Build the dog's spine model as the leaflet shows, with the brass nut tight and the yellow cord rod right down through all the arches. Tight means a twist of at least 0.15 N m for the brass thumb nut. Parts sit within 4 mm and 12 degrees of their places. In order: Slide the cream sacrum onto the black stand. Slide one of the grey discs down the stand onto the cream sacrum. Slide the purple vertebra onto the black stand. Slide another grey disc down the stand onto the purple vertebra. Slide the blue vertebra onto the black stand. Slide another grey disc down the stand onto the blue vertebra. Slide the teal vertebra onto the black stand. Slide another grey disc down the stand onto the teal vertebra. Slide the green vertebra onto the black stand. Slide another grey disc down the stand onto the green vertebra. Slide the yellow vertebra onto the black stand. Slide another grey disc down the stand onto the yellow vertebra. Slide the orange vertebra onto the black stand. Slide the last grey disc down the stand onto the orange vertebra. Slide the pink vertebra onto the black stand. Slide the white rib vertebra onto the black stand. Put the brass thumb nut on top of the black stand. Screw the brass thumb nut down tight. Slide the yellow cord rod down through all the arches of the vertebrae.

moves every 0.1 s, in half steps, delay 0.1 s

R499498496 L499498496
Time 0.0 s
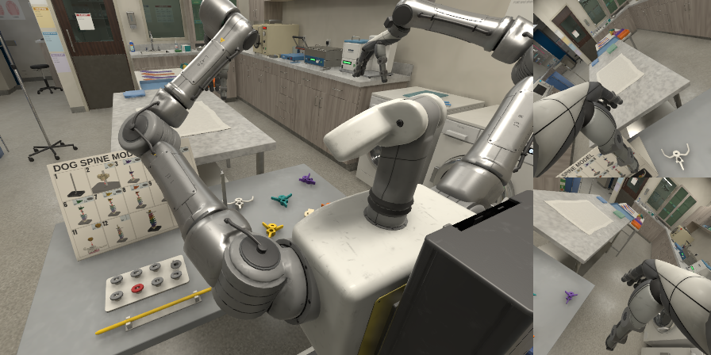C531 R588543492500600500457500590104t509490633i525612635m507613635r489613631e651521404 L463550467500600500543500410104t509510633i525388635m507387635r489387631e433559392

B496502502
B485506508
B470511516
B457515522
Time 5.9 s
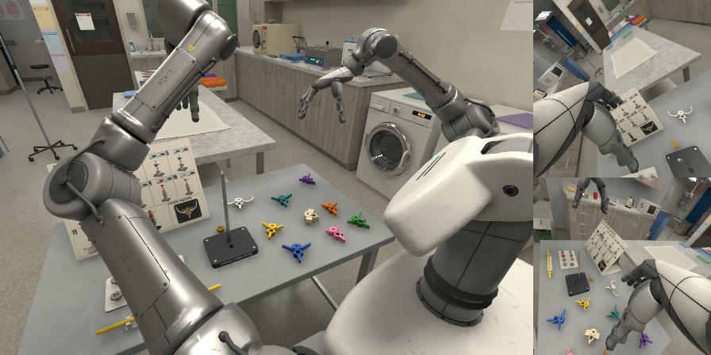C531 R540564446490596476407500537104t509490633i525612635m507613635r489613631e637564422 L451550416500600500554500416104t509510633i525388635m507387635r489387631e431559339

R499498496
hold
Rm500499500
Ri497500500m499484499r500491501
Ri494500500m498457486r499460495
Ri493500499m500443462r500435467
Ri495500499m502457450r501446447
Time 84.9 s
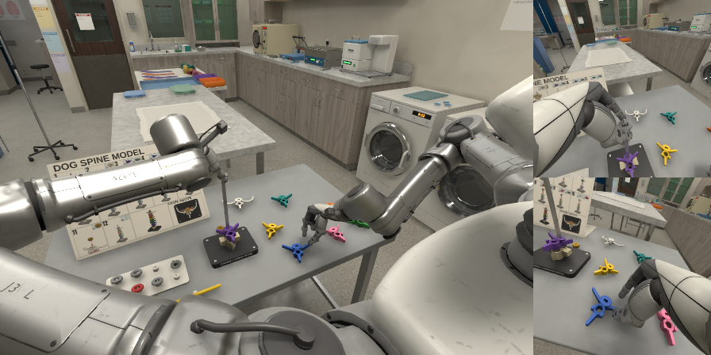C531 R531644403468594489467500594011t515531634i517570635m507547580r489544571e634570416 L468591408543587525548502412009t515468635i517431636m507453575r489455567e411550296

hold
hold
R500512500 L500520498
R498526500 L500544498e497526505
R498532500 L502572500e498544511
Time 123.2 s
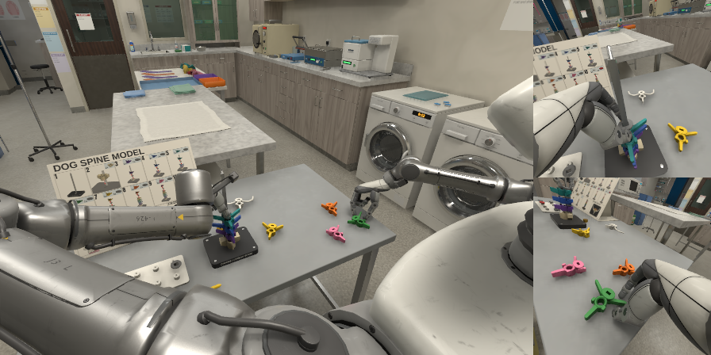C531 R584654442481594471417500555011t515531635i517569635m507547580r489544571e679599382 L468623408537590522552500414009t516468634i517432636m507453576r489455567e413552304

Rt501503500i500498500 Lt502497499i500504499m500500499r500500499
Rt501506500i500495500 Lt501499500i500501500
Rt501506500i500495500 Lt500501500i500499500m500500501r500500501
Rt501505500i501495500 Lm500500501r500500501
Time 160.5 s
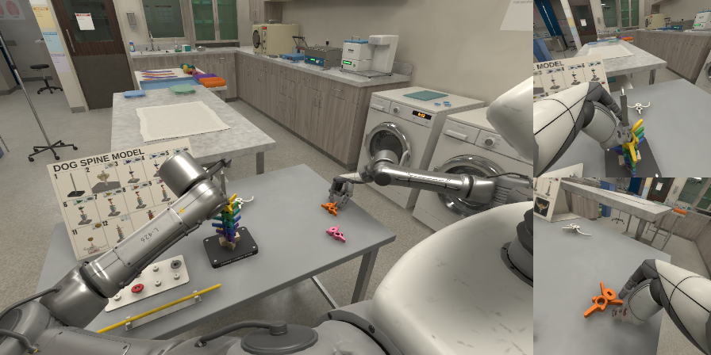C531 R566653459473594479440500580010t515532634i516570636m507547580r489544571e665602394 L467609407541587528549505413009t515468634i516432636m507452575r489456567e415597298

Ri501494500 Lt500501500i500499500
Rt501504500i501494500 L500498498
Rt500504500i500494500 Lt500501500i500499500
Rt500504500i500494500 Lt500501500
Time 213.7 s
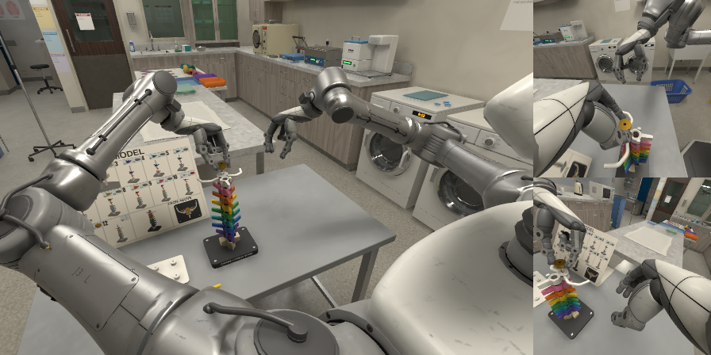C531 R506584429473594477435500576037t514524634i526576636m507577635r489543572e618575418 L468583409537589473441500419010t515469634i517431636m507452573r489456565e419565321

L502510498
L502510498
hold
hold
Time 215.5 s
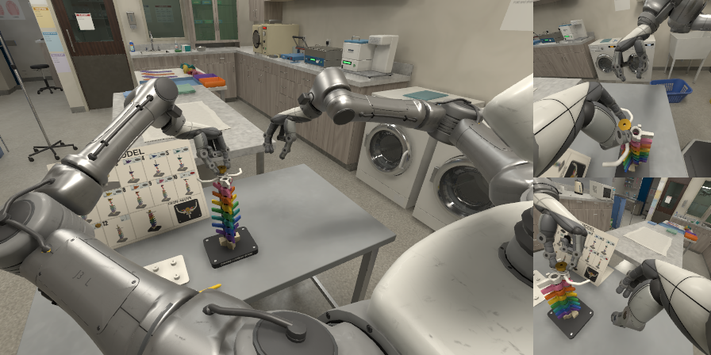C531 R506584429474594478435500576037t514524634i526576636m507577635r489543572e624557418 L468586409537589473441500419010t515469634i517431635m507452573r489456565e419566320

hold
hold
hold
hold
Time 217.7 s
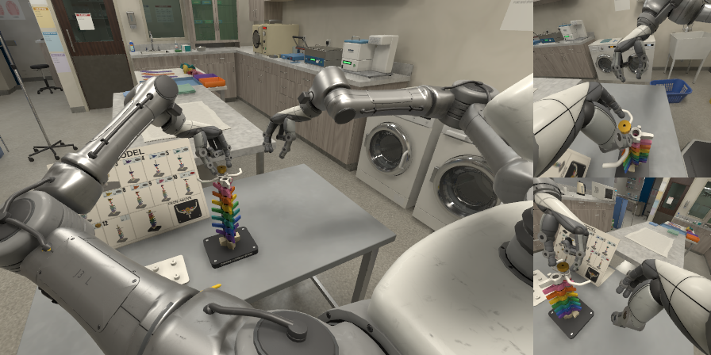C531 R505583428475594478433499574037t514524634i526576636m507577635r489543572e625547416 L468584409537589473441500419021t514475634i517424636m507453579r489457571e419566320

R455480473509468494500 L469460499
R451480469511466492500 L450472478
R450480467511466492500 L437488447
R450478465511466494500 L423496433503500504500e469494442
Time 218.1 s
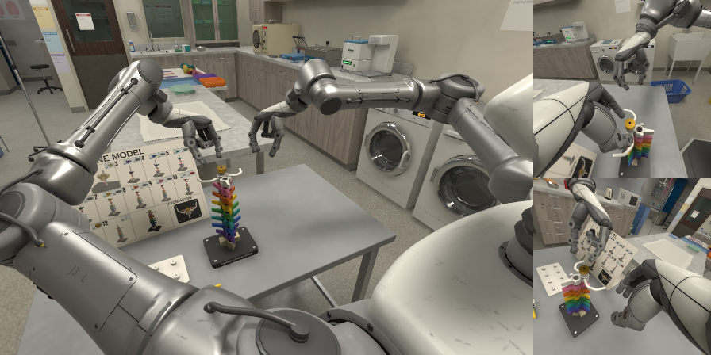C531 R496580423485597480417499556037t514524634i526576636m507577635r489543572e615543417 L461577406537589473441500419021t514475634i517424636m507453580r489457571e419562319

R450478465511464494500 L410496441505498507500e473488446
R453482469511464494500 L404496457506498511500
R453486471511466494500 L402498469508498513500
R451490473512466496500 L417498477508498511500
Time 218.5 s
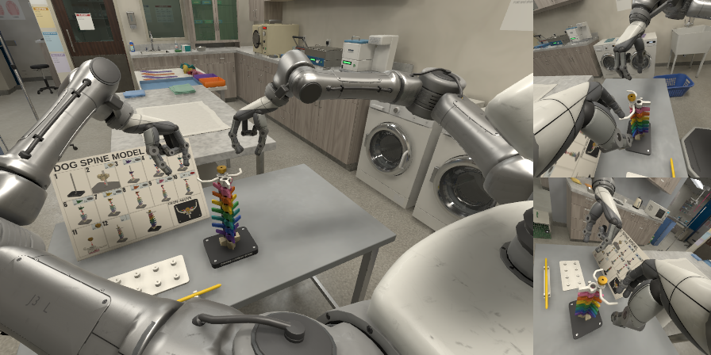C531 R485576416495599485406500533037t514524634i526576636m507577635r489543572e602540416 L441577395532592477443500418021t514476634i517424636m507453580r489457571e413561306

R451496471514466498500 L440498481505498507500
R451502471514464500500 L468498489503500506500
R453506471512464500500 L489496496
R460514478512468500500e446506488
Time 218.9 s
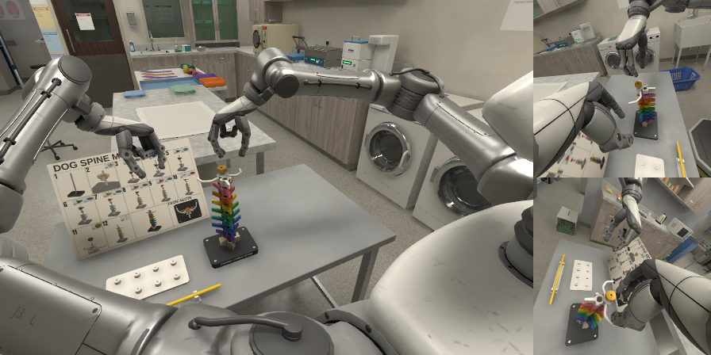C531 R474576410499600494400500507037t514524634i526576636m507577635r489543572e589540415 L429578392529594481443501418021t514476634i517424636m507453580r489457571e411560301

R473522484510474500500e460512492
R486518490506482501500
R497508494
hold
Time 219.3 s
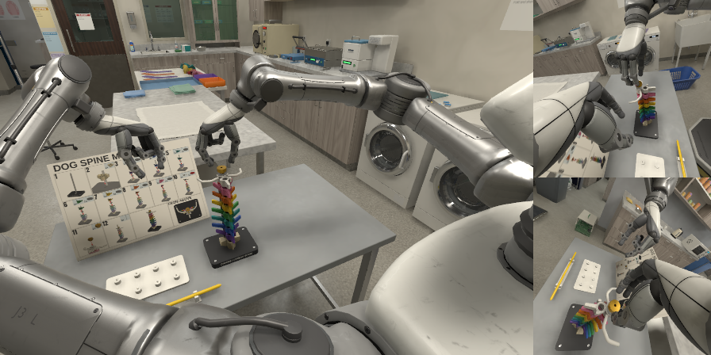C531 R468580408500600500400500490037t514524634i526576636m507577635r489543572e581542413 L429577392528594481443500418021t514476634i517424636m507453580r489457571e411560302

hold
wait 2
R504498499
R506498499
R506498499
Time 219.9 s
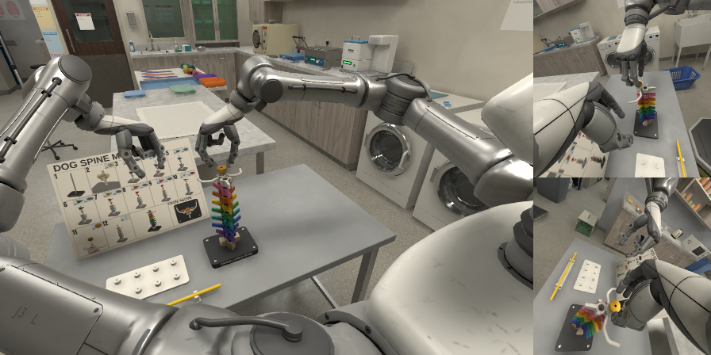C531 R469580408500600500400500490037t514524634i526576636m507577635r489543572e581542413 L429577392528594481443500418021t514476634i517424636m507453580r489457571e411560302

hold
hold
R502510500
R502522500
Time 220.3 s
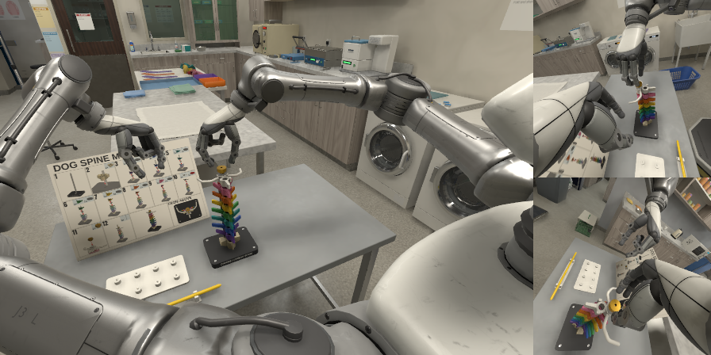C531 R469580408500600500400500490037t514524634i526576636m507577635r489543572e581543413 L429577392528594481443500418021t514476634i517424636m507453580r489457571e411560302

R504526499
R504522501
R502512500
R502504498
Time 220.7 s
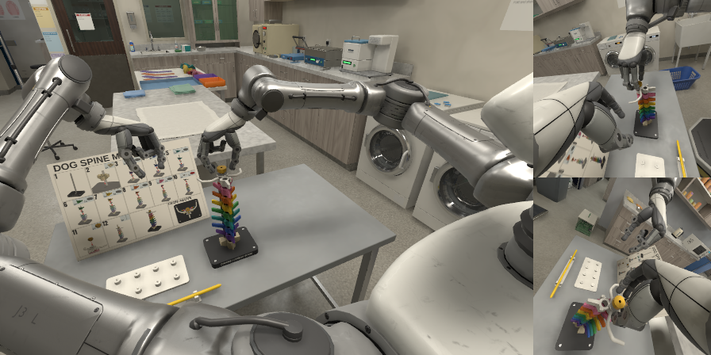C531 R469586408500600500400500490037t514524634i526576636m507577635r489543572e582545414 L429577392528594481443500418021t514476634i517424636m507453580r489457571e411560302

hold
Rt500502500i500497500m500498500
Rt501505500i500494500m500495500
Rt501508500i500494500m500492500
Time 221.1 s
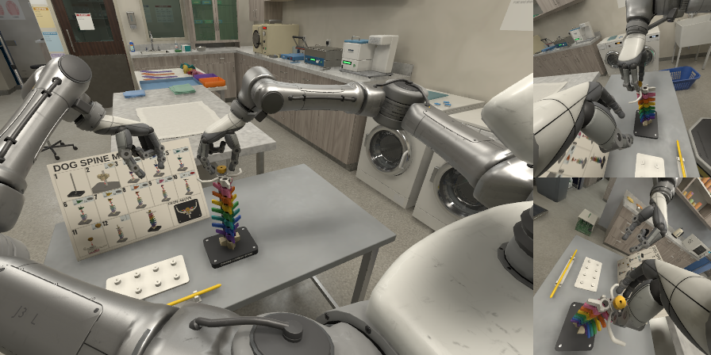C531 R469586408500600500400500490032t515526634i526573636m507575635r489543572e582546414 L429577392528594481443500418021t514476634i517424636m507453580r489457571e411560302

Rt501509500i500494500m500495500
Rt501504500i500495500m500495500
Rt500499500i500498500m500499500
Rt501515495i499492497m499493497r500500498
Rt503530488i497485494m499487493r500500497
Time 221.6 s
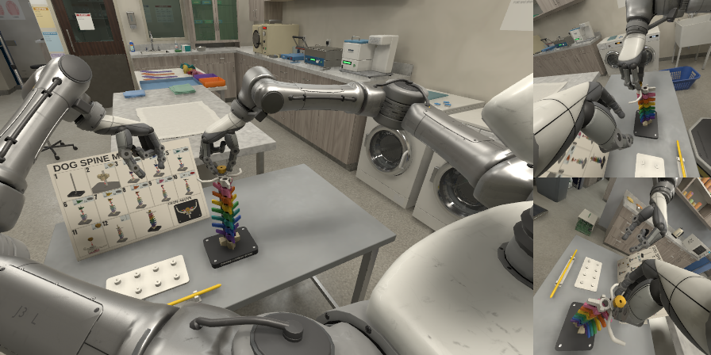C531 R469586408500600500400500490021t515531634i526568636m507569636r489543572e582546414 L429577392528594481443500418021t514476634i517424636m507453580r489457571e411560302

R504498499502506500500t504537483i497482492m499483492r500500497
R504498499502540500500t504537482i497481492r500500497
R502496498500574500500t504538482i497479492m499483493r500500497
R502496498500590500500t503533485i496481493m499485493r500500497
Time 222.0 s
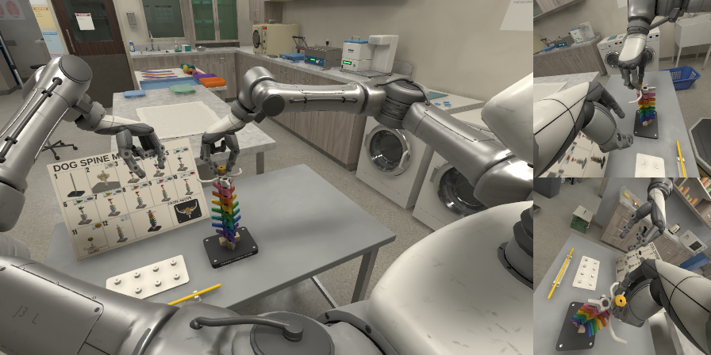C531 R469586408501600500400501510015t516535633i527567635m507566634r489543567e582543413 L429577392528594481443500418021t514476634i517424636m507453580r489457571e411560302

R502498498500594502500t504534484m499484493r500500497
R502498498502596502500t503530487i496484494m499488494r500501497
R502498498502596500500t502526490i497486495m500490496r500501497e436470470
R500498500502594498500t502523491i497487495m500491496r500501497
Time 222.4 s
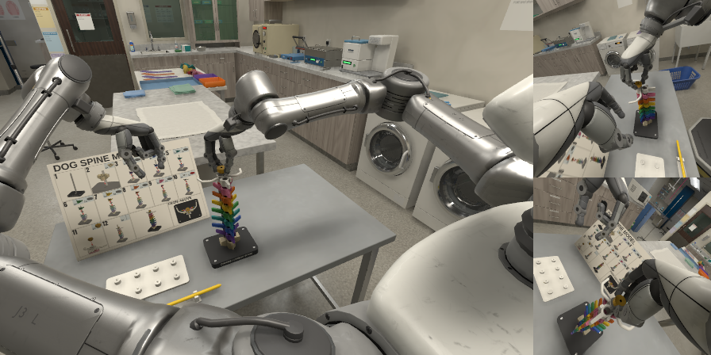C531 R469586408500600500429500571016t516535633i526567635m506565634r489544563e574537409 L429577392528594481443500418021t514476634i517424636m507453580r489457571e411560302

R500498500500594498500t501522492i497488496m500492497r500501498
R502498500500596498500t501521493m500493497r500501499e415486451
R502498500502596498500t501516495i499492497m500495498e414484443
R502498500502596498500t500506498i500497499m500498499e411466427
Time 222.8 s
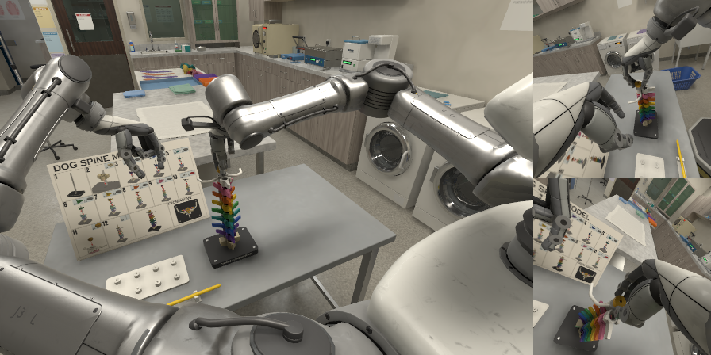C531 R469586408500600499482501598017t516533634i526566635m506565634r489545561e562534402 L429577392528594481443500418021t514476634i517424636m507453580r489457571e411560302

R502498500502582498500t500501500i500501500m500501500r500499500e424470431
R502496500502510498500t500501500
R502496500500434498500t500501499i500502500m500501500
R508498501500394500500t500500499i500502500m500500499e584500557
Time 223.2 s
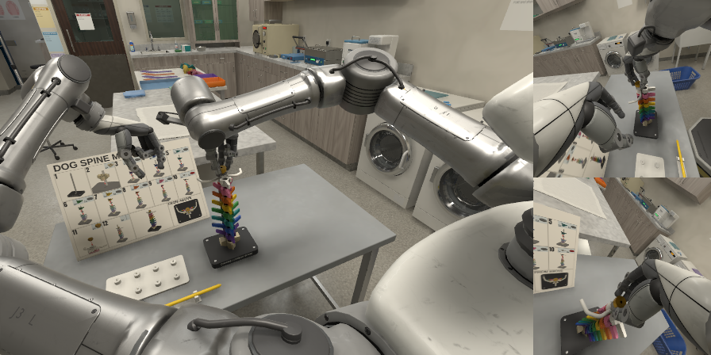C531 R468586408500600500527500596020t515531634i526567635m506568635r489545561e552528393 L429578392528594481443500418021t514476634i517424636m507453580r489457571e411560302

R508498499500386500500t500499499i500504500m500502499e595510560
R506498497498384500500t500499499i500502500m500503500e590524557
R502500498498384500500t500499500i500501500
R502500498498384502500i500501501r500499504
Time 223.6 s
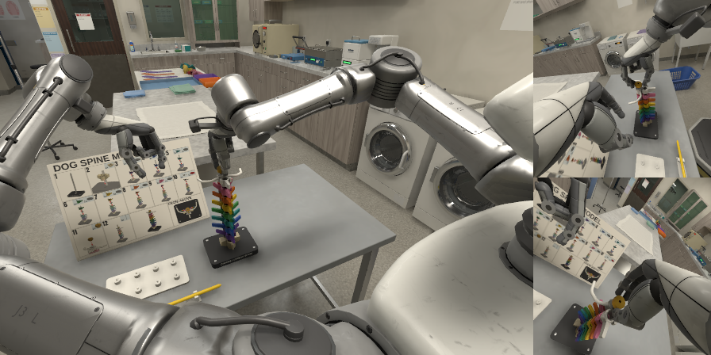C531 R469586408502600501441501581025t515529633i526570635m506570634r489545561e574531407 L429577392528594481443500418021t514476634i517424636m507453580r489457571e411560302

R504498499498386502500t500500501i500501500m500501501r500499506e560538533
R504496499496390503500m500502501r500500507
R504496499496394503500r500500506
R502496500498396502500i500501500e480572513
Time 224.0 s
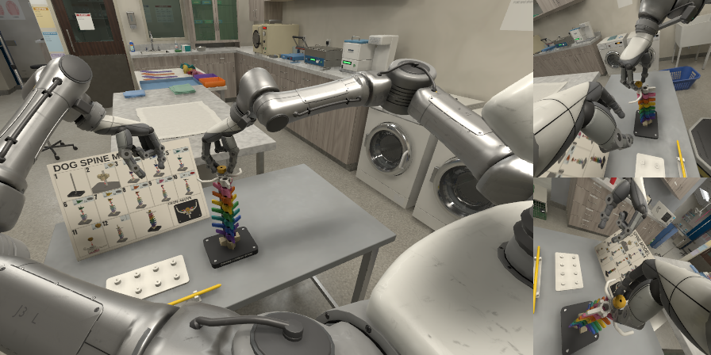C531 R469586408501600501401501513026t515529634i526571635m506571635r489544568e582538412 L429577392528594481443500418021t514476634i517424636m507453580r489457571e411560302

R500498500498396502500r500500502
R502500500496392501500r500500501
R502498498496388499500i500501500
R501498496498390498500t500503500i500497500m500497500
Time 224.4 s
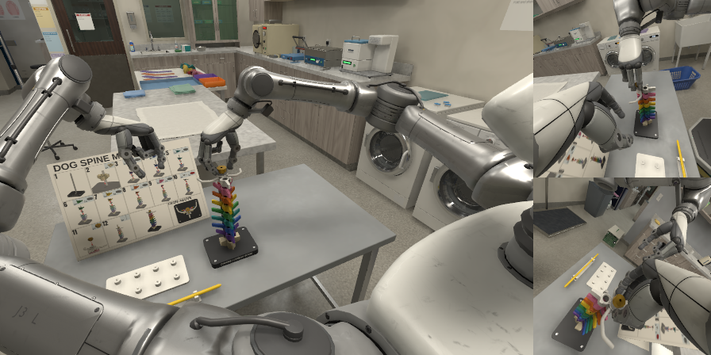C531 R469586409500600501420501441027t515529634i526572635m506572635r489544571e569550410 L429578392528594481443500418021t514476634i517424636m507453580r489457571e411560302

R501498494498398500500t501504500i500501500m500496500
R503498493498414500500m500496500
R505498493498448498500t500503500m500499500
R507500493500480498500t500501500
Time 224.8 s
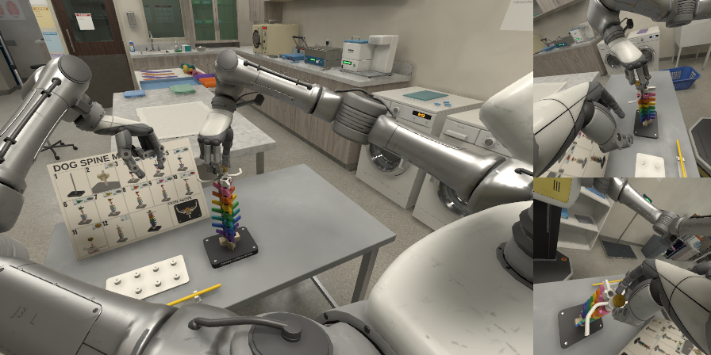C531 R468586409499600500469500405022t516533634i526573635m506569635r489543571e552550400 L429578392528594481443500418021t514476634i517424636m507453580r489457571e411560302

Rt501511497i499494499m500494498r500500499
Rt502523492i498488497m500488495r500500497
R505498495t501517494i499491498m500490496
Rt501520493i499491498m500488495r500500497
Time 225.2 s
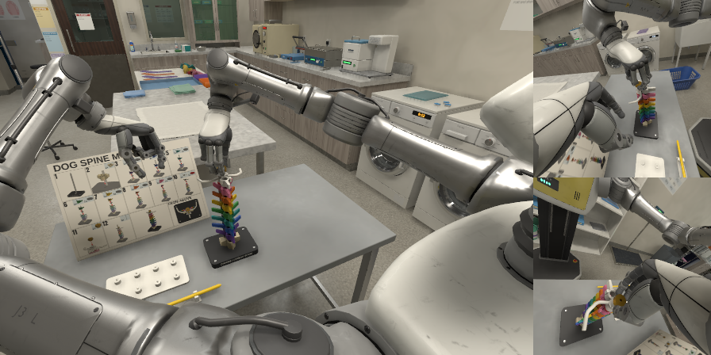C531 R468586409499600500477500403017t516536633i525570635m507568635r489544569e548549397 L429577392528594481443500418021t514476634i517424636m507453580r489457571e411560302

R505496495500524500500t502526490i498489497m499486494r500500497e528498522
R506496497500564500500t503528488i498488496m499485493r500500497
R508498497500592502500t504534484i498486495m499484492r500500497e615504573
R506498497498606502500t504537482i497483494m500482491r500501497e619486558
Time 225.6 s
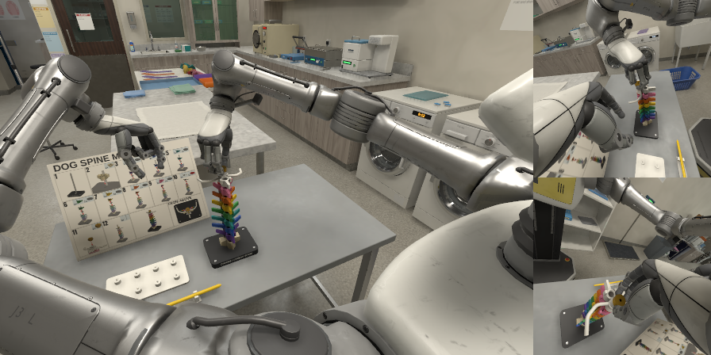C531 R468586409501600501458501409016t516536633i526569635m506566634r489544566e556549403 L429577392528594481443500418021t514476634i517424636m507453580r489457571e411560302

R503496495498610502500t504536482r500501497
R503496495498610502500t503534483i497484494m500483492
R503498495501606504500t503533484i498485494m499484492r500501498
R501498496501604504500t503531486i498487495m498485493
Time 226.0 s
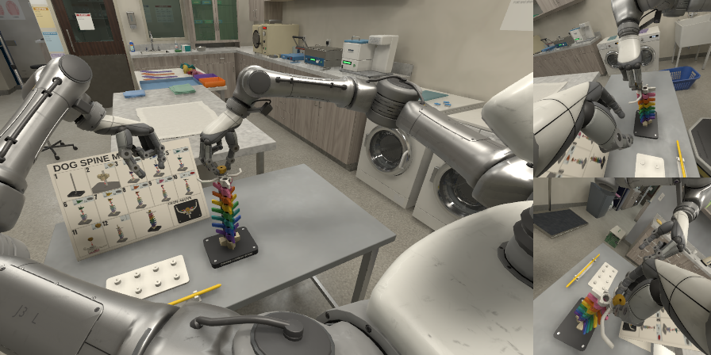C531 R469586409502600501406502466016t516536633i525569635m507566634r489545562e578542412 L429577392528594481443500418021t514476634i517424636m507453580r489457571e411560301

R501496494501604504500t502529487i498488496m498486493r500501499
R501496496500606502500t502529487m499487494r500501499
R500498498500610502500t502530487i498487496m500486494
R498496498502614502500t503531486m500486493e431464460
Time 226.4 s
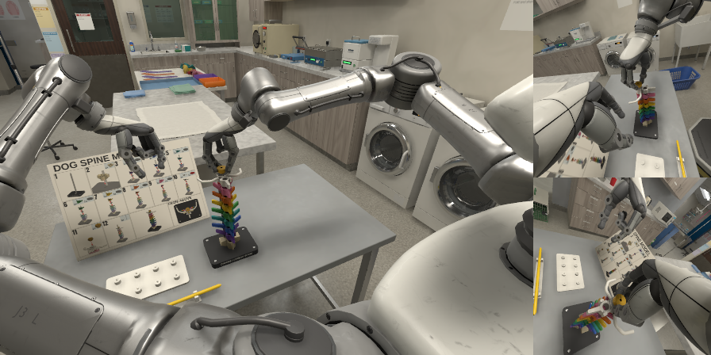C531 R469586408501600499413501549016t516536633i526569634m506566634r489546560e579529408 L429577392528594481443500418021t514476634i517424636m507453580r489457571e411560302

R498496498502616500500t503531486i498486496
R498496500502616500500t502531486
R498496502504616499500t502525490i498489497m500489495e395486436
R500496502504614497500t500510497i499497499m500496499
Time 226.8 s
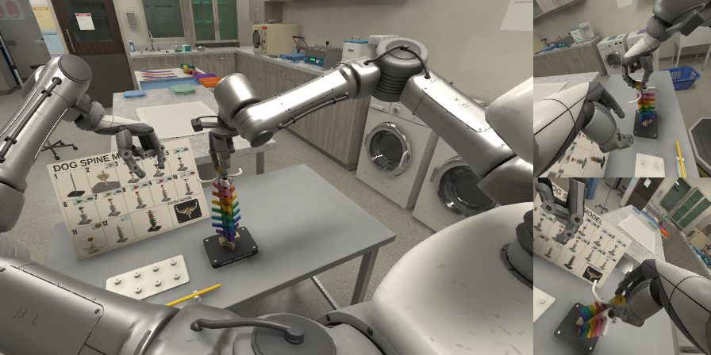C531 R469586408500600498468502595015t516536633i526568634m505565634r489546560e566524400 L429577392528594481443500418021t514476634i517424636m507453580r489457571e411560302

R500496502502604498500t500501500i500501500m500501500
R502496502502532498500t500501500i500502500m500501500e464506475
R502496502502446498500t500501499i500502500m500501500
R506496501502398500500i500502500m500501500e580496554
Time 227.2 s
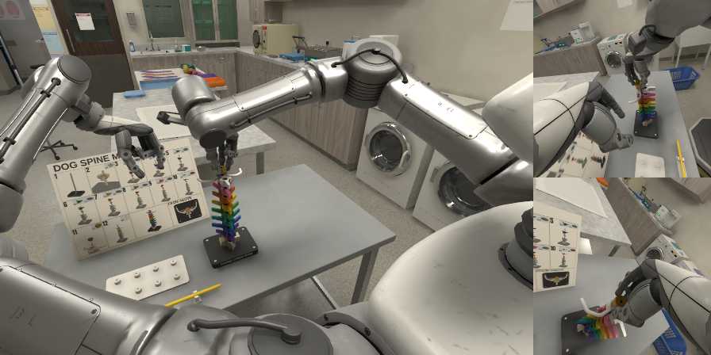C531 R469586408500600499527501596020t516532634i526569634m505567634r489546560e552524391 L429578392528594481443500418021t514476634i517424636m507453580r489457571e411560302

R506498501500386502500t500501499i500503500m500502500
R504498499500384502500i500501500e593522560
R502498500500384502500
R502496498498384502500t500502499i500498500
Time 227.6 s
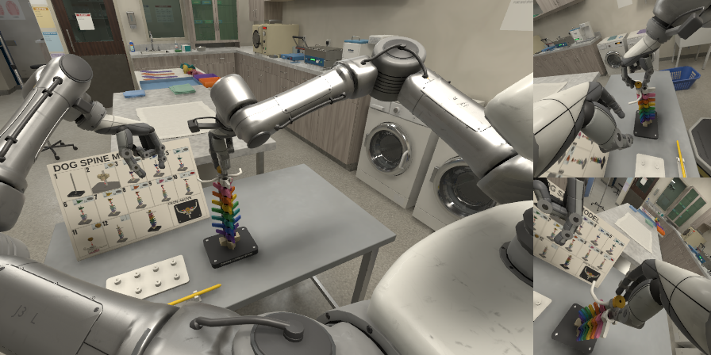C531 R469586408501600500443500582023t515531633i526572634m505569634r489546560e574526405 L429577392528594481443500418021t514476634i517424636m507453580r489457571e411560302

R502496500498384502500i500497500e561540537 L502498498
R502494502498390502500
R502494502499398504500
R500496500498398502500e485584521
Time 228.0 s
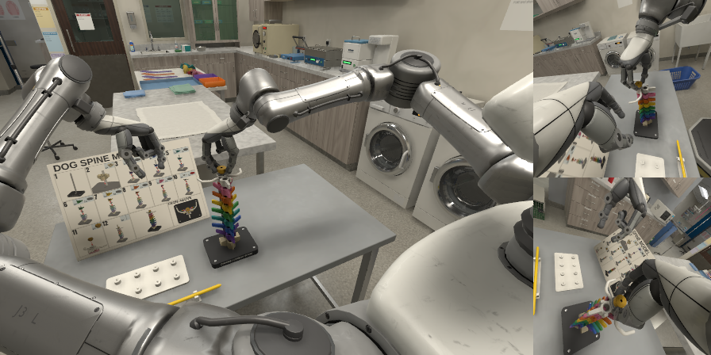C531 R469586408502600501403502524021t516532633i526570635m505569635r489546560e582531410 L429577392528594481443500418021t514476634i517424636m507453580r489457571e411560301

R500496500498394502500
R502498500498390500500t500501500
R502498500498386500500
R502498498498390500500t499495502i500502501m502498501r500497511
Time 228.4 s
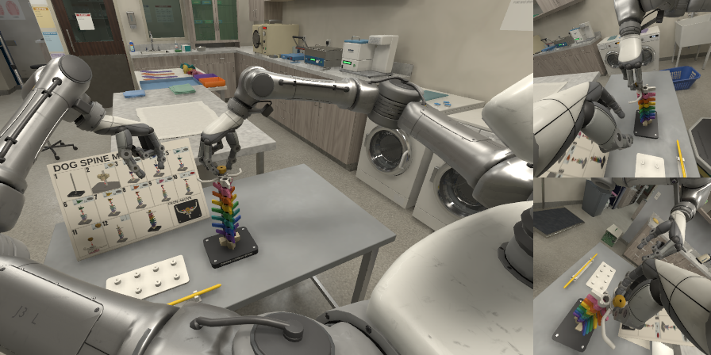C531 R469586409500600501418501442021t516533633i526570635m505569635r489546560e570549410 L429578392528594481443500418021t514476634i517424636m507453580r489457571e411560301

R501498496498398500500m502497501
R503498495500410498500t500498501i499500500m501501500
R505498493500444498500t501517496i499492498m500495497r500500501
R507498493500478498500t504533488i498484495m499487493r500500497
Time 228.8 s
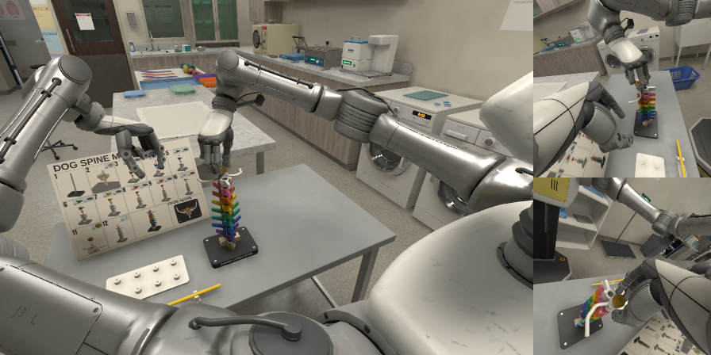C531 R468586409499600500474500404025t515529634i526571635m507569635r489543571e549549397 L429578392528594481443500418021t514476634i517424636m507453580r489457571e411560302

Rt505540481i497479492m499481491
Rt504537482m499483492r500500497
R507496495502506498500t504537482i497479492m499483492r500500497e497490494
R506496497502540500500t504537482r500500497e550496537
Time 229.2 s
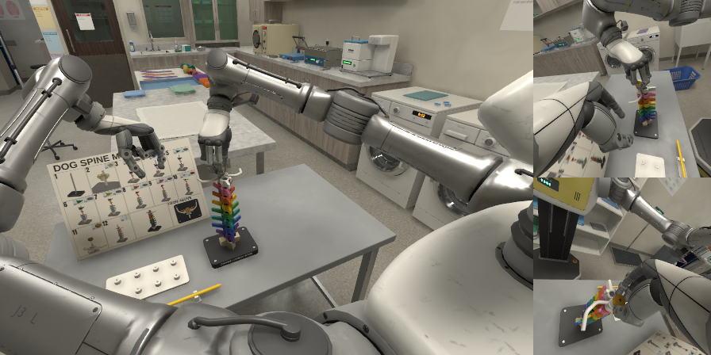C531 R468586409499600500477500403015t516536633i525569635m506565633r489543567e548548397 L429578392528594481443500418021t514476634i517424636m507453580r489457571e411560301

R508496497500578500500t504535483m500484493r500501497
R510498496498600502500t503533484i497481493m500488495r500501497e620496570
R508498497498608502500t503531487i497483494m500490496r500501497e615474550
R507498495498610502500t502528489i496484495m499491496
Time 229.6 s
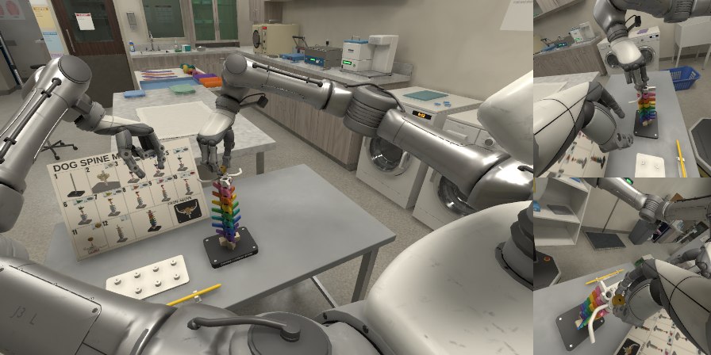C531 R468586409501600501436501424014t516536633i527568635m507564633r489544563e565547408 L429578392528594481443500418021t514476634i517424636m507453580r489457571e411560301

R505498493498608502500t502525490i496485495r500501498
R503498493501604504500t501523491i497486495m500492497
R503498493501600504500t501522492i498486496m501494498r500502499
R503498493500600502500t501522492i498487496
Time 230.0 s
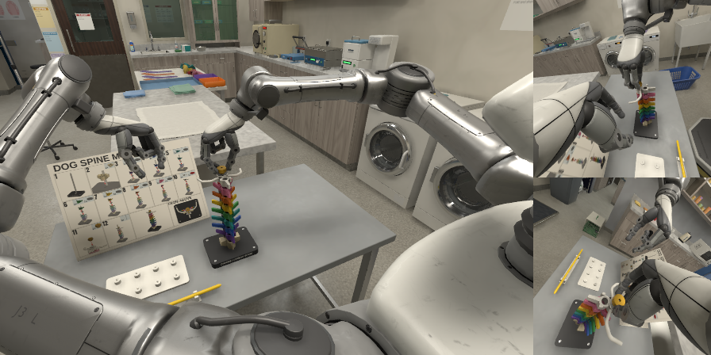C531 R469586409501600501400501501015t516535633i526569635m506564634r489545560e583531410 L429577392528594481443500418021t514476634i517424636m507453580r489457571e411560301

R501498494500606502500t501522492m500493497e469448469
R499498494502612502500t501521492
R499498496502614500500t501522492e424462453
R497498496502614500500t501523491i497486495
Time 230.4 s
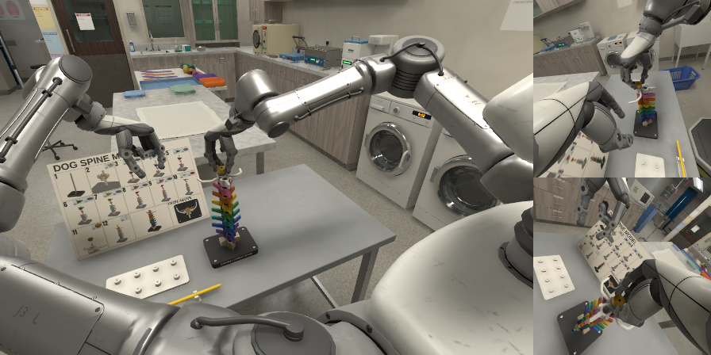C531 R469586409500600499423501564015t516535633i526569635m506564634r489547560e578522405 L429577392528594481443500418021t514476634i517424636m507453580r489457571e411560302

R498498498502614500500t501525490m500493497e399480437
R498498500502614500500t501517494i498491497m500495498
R498498500502616498500t500505499i500498500m500499500
R498498500502588498500t500501500i501501501m500501501
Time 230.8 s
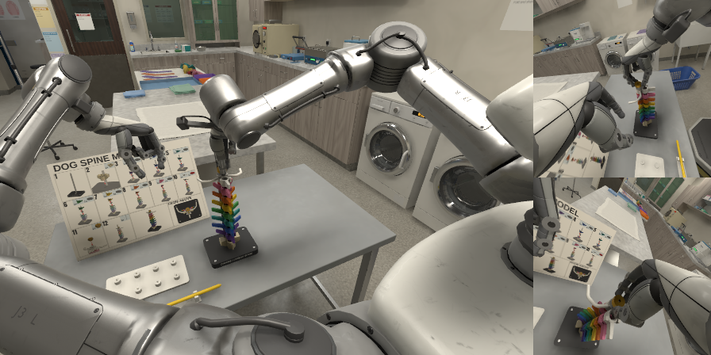C531 R469586408500600499495501600016t516533634i525567635m506563633r489547560e560518393 L429577392528594481443500418021t514476634i517424636m507453580r489457571e411560302

R500498500504504497500t500501499i501502500m500502500e486502488
R500498500502426500500t500501499i500502500e554488534
R504496499500392500500i500503500m500500499
R506496499500386502500t500500499i500503500m500502500
